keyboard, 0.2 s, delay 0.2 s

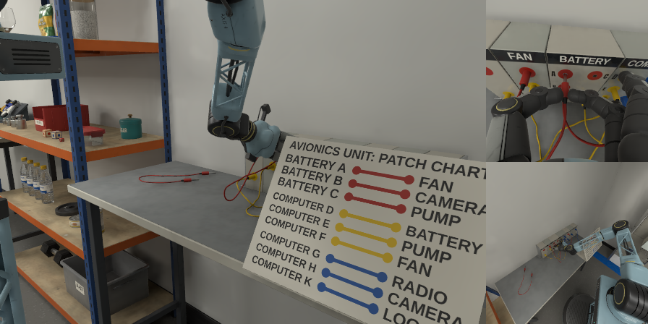R 121 259 1127, 61 50 61, 72 -3 -69, 5, tips 0 -18 159, 30 94 176, 0 11 161, -30 94 176. Base. Camera 412, 0 24 97, 100 1 0

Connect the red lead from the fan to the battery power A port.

> d3 r1 w4 i5 l5 x5 thumb 0 3 -3 middle 0 -6 -6
